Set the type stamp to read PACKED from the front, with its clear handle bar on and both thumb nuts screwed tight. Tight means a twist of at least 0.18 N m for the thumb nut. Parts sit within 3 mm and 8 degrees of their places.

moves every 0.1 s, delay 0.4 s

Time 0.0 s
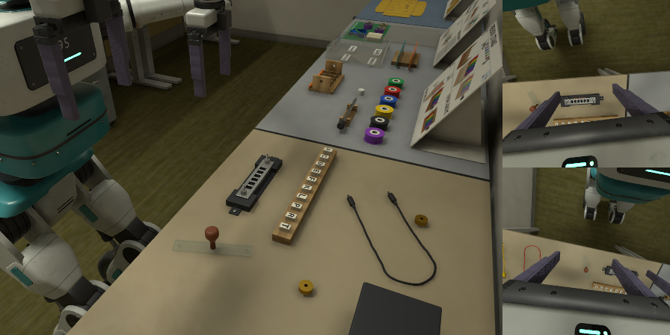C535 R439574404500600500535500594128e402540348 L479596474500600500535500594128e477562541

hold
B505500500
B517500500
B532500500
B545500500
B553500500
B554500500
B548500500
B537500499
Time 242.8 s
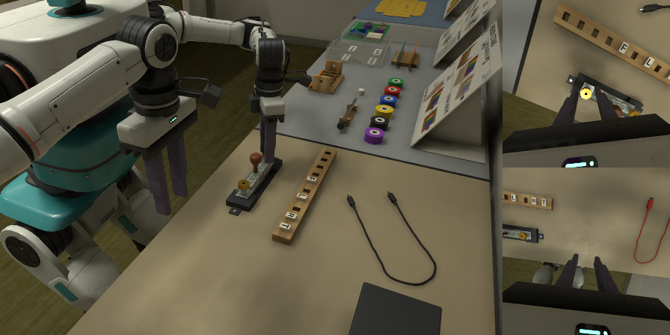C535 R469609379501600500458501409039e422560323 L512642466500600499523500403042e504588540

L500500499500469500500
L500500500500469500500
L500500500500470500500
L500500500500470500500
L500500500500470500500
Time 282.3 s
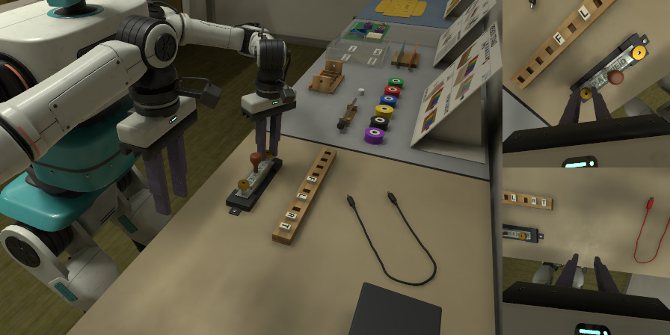C535 R469609379501600500458501409039e422560323 L512643466499600501415499448027e503592539

hold
hold
hold
hold
hold
hold
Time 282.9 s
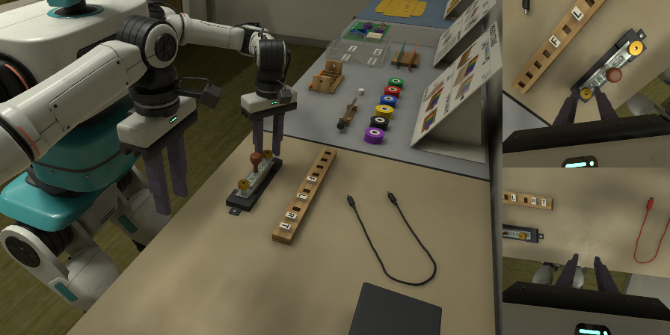C535 R469609379501600500458501409039e422560323 L512643466499600501413500452042e503592539

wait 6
L500500500500500500497
hold
hold
hold
L500500500500500500497
hold
L500500500500500500497
hold
L500500500500500500497
hold
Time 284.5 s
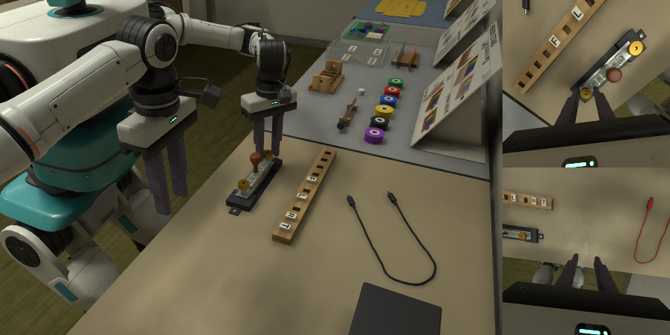C535 R469609379501600500458501409039e422560323 L512643466499600501413500451036e503592539

L500500500500500500497
hold
L500500500500500500497
hold
hold
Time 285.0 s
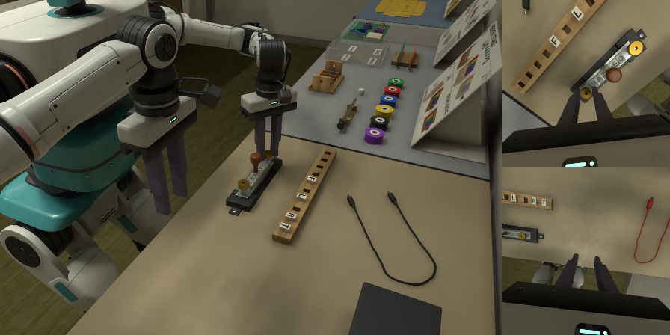C535 R469609379501600500458501409039e422560323 L512643466499600501413500451030e503592539

L500500500500500500497
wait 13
L500500500500500500515
hold
hold
hold
hold
hold
hold
hold
hold
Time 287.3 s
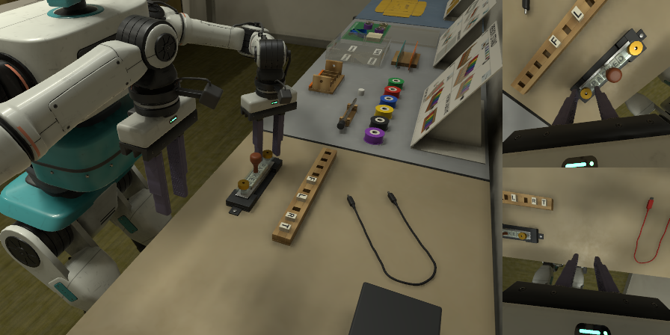C535 R469609379501600500458501409039e422560323 L512643466499600501413500451042e503592539

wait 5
L500500500500494500500
L500500500500482500500
L500500500500473500500
L500500500500470500500
L500500500500470500500
L500500499500470500500
L500500499500470500500
L500500500501469500500
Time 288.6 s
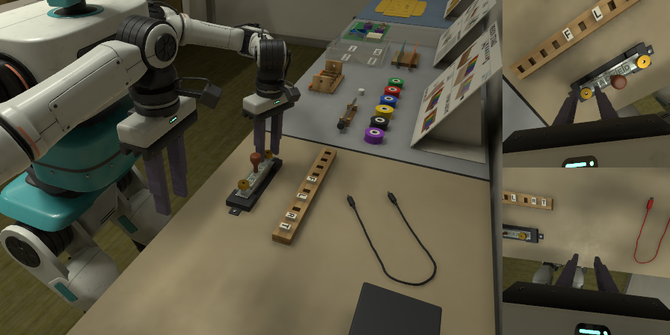C535 R469609379501600500458501409039e422560323 L512643466499600500431499428042e503592539

L500500501501469500500
L500500500500470499500
L500500500500470499500
L500500500500470500500
L500500500500470500500
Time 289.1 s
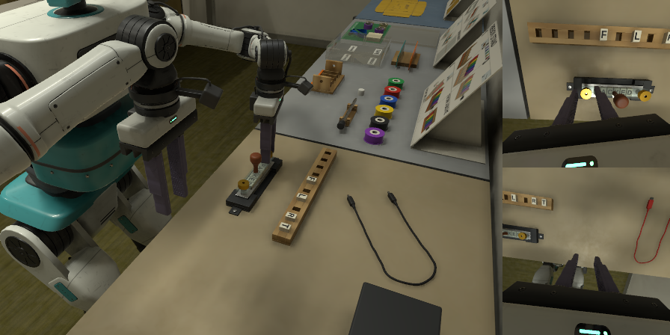C535 R469609379501600500458501409039e422560323 L513643466499600500482500402042e503594538

L500500500500470500500
L500500500500470500500
L500500500501470500500
L499500500501470500500
L499500500500469500500
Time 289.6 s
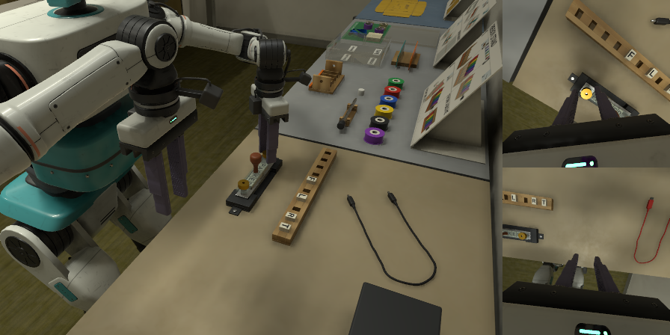C535 R469609379501600500458501409039e422560323 L512643467500600500533500406042e502596538

L500500500500469500500
L501500500500470500500
L501500500500470500500
L500500500500470500500
L500500500500470500500
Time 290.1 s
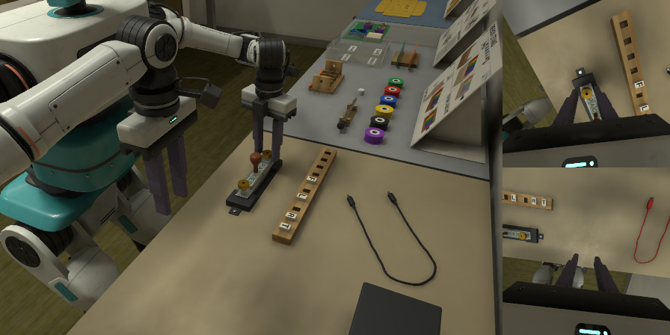C535 R469609379501600500458501409039e422560323 L512643467500600500580500440042e502598537

L500500500501470500500
L500500500501470500500
L500500500500470500500
L500500500500470500500
L500500500500476500500
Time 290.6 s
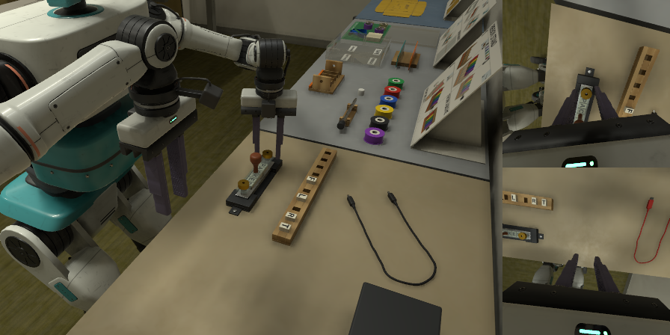C535 R469609379501600500458501409039e422560323 L512643467500600500600500499042e501600537

L500500500500487500500
hold
hold
hold
hold
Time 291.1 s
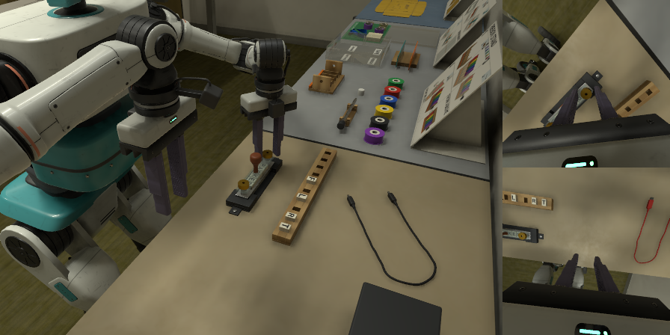C535 R469609379501600500458501409039e422560323 L512643467500600500589500546042e500602535

hold
hold
L500500500500500500497
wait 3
L500500500500500500497
L500500500500500500497
L500500500500500500497
L500500500500500500497
L500500500500500500497
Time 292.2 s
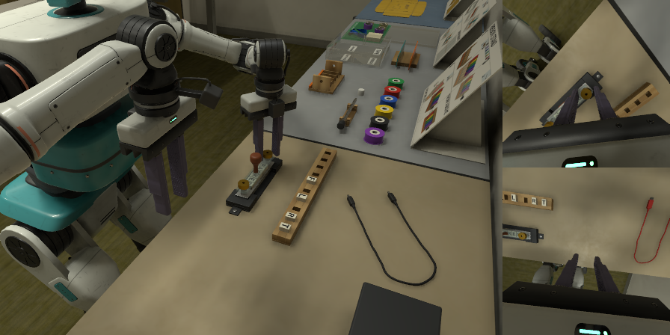C535 R469609379501600500458501409039e422560323 L512643467500600500587500549039e500602535

L500500500500500500497
L500500500500500500497
L500500500500500500497
L500500500500500500497
L500500500500500500497
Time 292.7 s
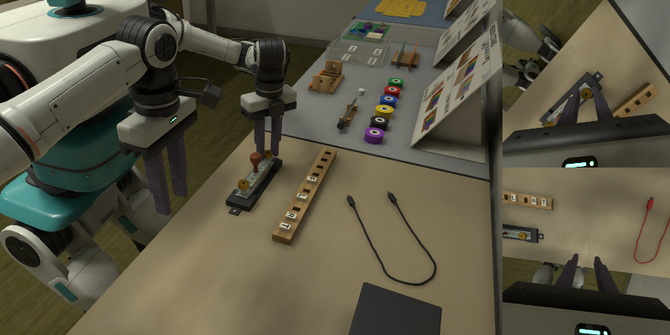C535 R469609379501600500458501409039e422560323 L512643467500600500587500549031e500602535

hold
L500500500500500500497
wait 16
L500500500500503500500
L500500500500509500500
L500500500500514500500
L500500500500515500500
L500500500500515500500
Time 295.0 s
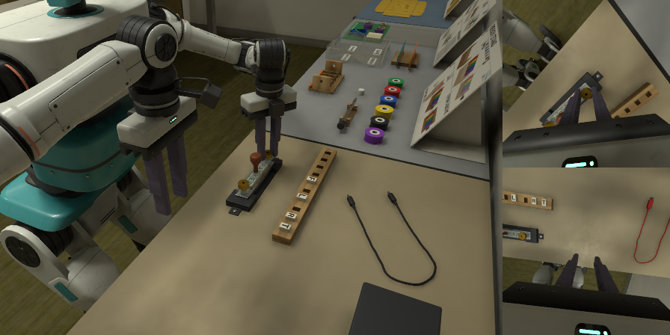C535 R469609379501600500458501409039e422560323 L512643467500600500588500548027e500602535

L500500500500516500500
L500500500500516500500
L500500500500515500500
L500500500500515500500
L500500500500515500500
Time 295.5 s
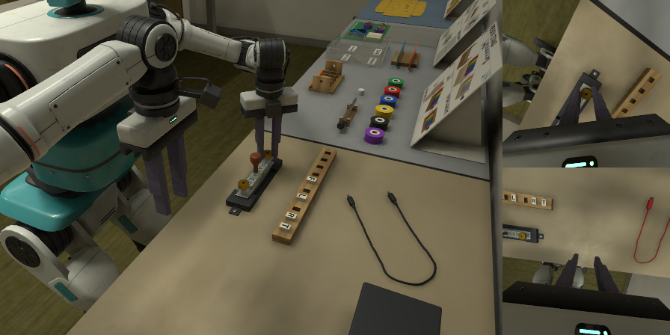C535 R469609379501600500458501409039e422560323 L512643467500600500597500524027e501601536

L499500500500515500500
L499500500500515500500
L500500500500515500500
L500500500500515500500
L500500500500515500500
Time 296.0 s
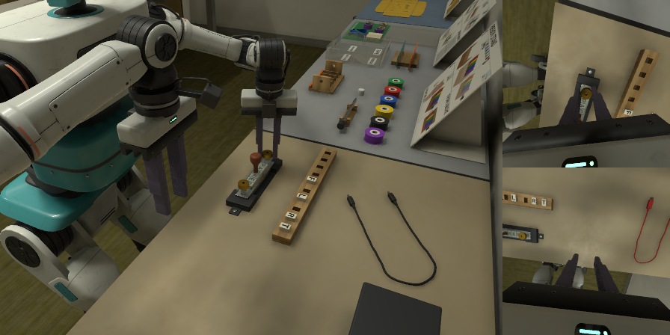C535 R469609379501600500458501409039e422560323 L512643467500600500600500495027e501600536

L500500499500515500500
L500500500500515500500
L500500500500515500500
L500500500500512500500
hold
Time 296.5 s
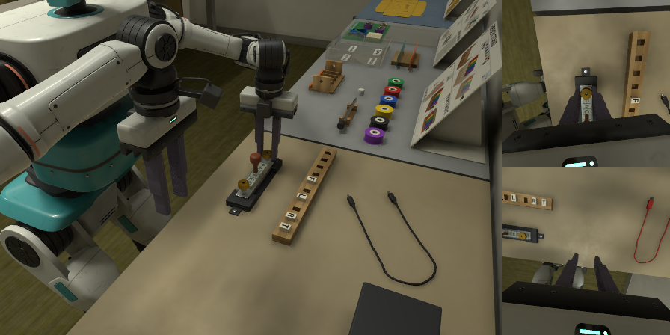C535 R469609379501600500458501409039e422560323 L512643467500600500594500466027e501599537

hold
L500500500500502500500
L500500500500514501500
L500500500500528501500
L499501500500535500500
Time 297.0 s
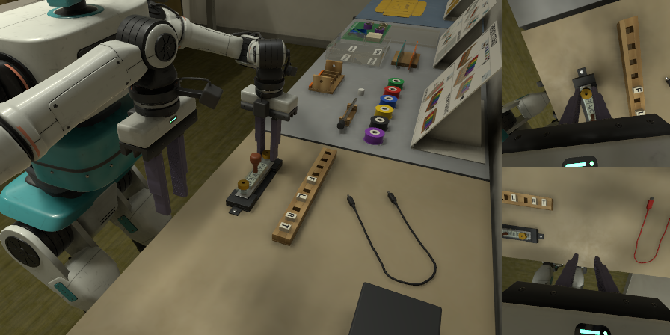C535 R469609379501600500458501409039e422560323 L512643467500600500586500449027e502598537

L499501500499536500500
L499500500500537500500
L499500500500537500500
L500500500500537501500
L500500500500536501500
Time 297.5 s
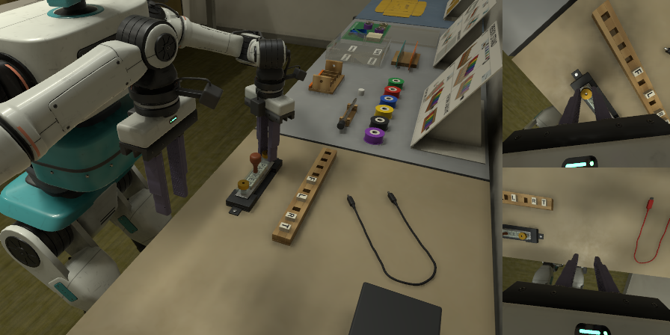C535 R469609379501600500458501409039e422560323 L512643467500600500563500422027e502597537

L499500500500536500500
L500500500500537500500
L500500500500537501500
L500500500500536501500
L500500500499536500500
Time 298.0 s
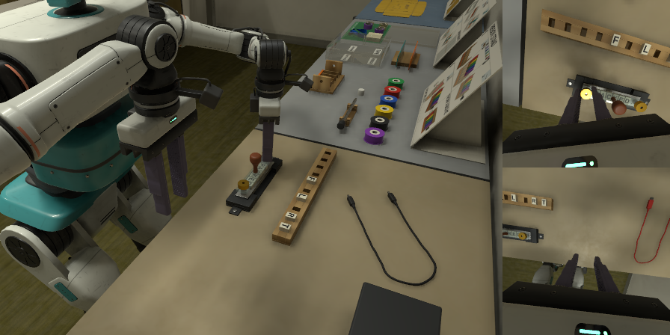C535 R469609379501600500458501409039e422560323 L512643466499600500491500400027e503595538

L499500501499536500500
L499500501500535500500
L499500500500523501500
hold
hold
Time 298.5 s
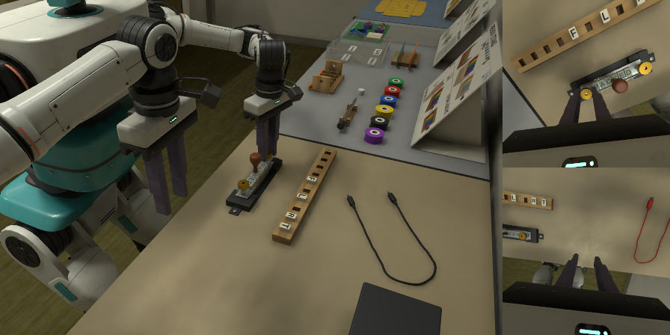C535 R469609379501600500458501409039e422560323 L512643466500600500429500430027e503593538

L500500500500500500515
hold
hold
hold
hold
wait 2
